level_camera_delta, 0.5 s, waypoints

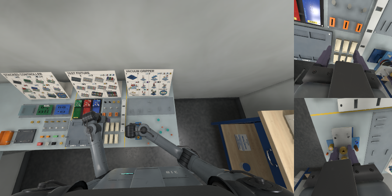R -98 835 -3, 0 100 0, -13 -1 99, 31. L -353 826 76, 0 100 0, 100 0 3, 71. Base. Camera 981, 0 95 31, 100 0 0

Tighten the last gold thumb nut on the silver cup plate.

R499501500500384500500 L500500500500500500500 B500500500
